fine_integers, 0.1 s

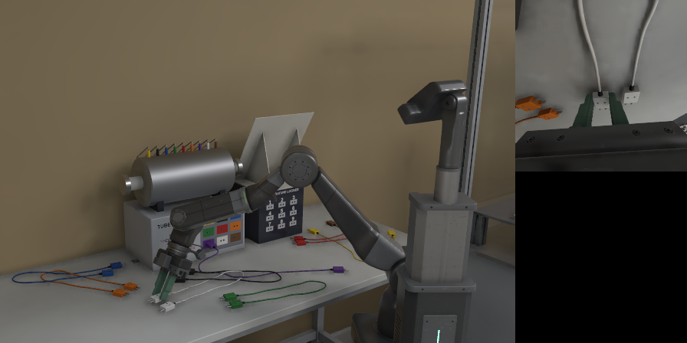R 94 703 23, -35 35 -87, -71 -70 0, 24. Base. Camera -1393 466 781, 97 -3 -25, -2 -100 1
9357,70258,2301,-26374,10996,7045,2412,0,0,0

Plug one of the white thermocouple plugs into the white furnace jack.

10725,68717,5276,-25718,12085,6855,7,-3,-5,-1
